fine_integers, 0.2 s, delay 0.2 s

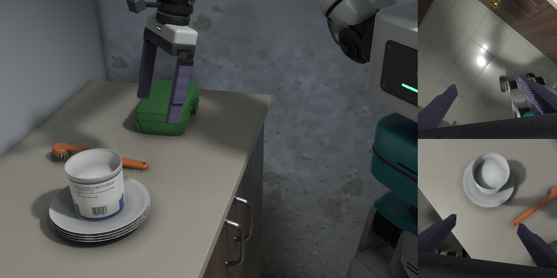R 482 -354 216, 26 0 -97, 0 -100 0, 128. L 419 335 301, 0 0 -100, 0 -100 0, 128. Camera 850 528 669, -42 -76 -49, -87 49 -3
48236,-35390,21575,31121,-11,4118,12800,41930,33547,30075,-31383,-12,-25,12800

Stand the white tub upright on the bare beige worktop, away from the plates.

58074,-34841,18287,30744,-1,6172,12800,41927,33526,30077,-31391,-12,-5,12800
